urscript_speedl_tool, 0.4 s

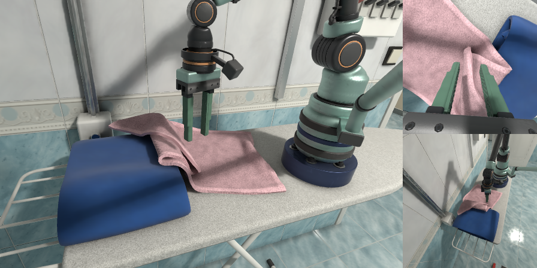R 2 240 455, 1 100 0, -77 1 -63, 34. Camera 1244, 2 47 88, 100 -5 0

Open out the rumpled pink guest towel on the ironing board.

speedl(in_tool([0.012, -0.007, 0.067, 0.00, 0.00, -0.29]), a=5)
rq_move(145)
